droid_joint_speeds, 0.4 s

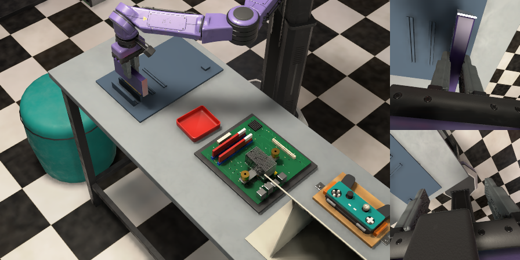R joints 146 -5 31 67 16 -97 60, 545 -41 332, 0 0 -100, 0 -100 0, 94. L joints 86 51 95 76 -57 -110 -3, 594 337 128, 1 0 -100, 90 44 1, 19. Torso joints 779. Base. Camera 733 1596 1325, -17 -62 -76, -96 27 0

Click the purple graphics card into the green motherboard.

[-0.01, 0.01, 0.00, -0.01, 0.00, -0.01, 0.00, 0.00, 0.00, 0.74, 0.07, 0.65, 0.12, -0.10, -0.04, 1.00, -0.002, 0.000, 0.000, 0.000]
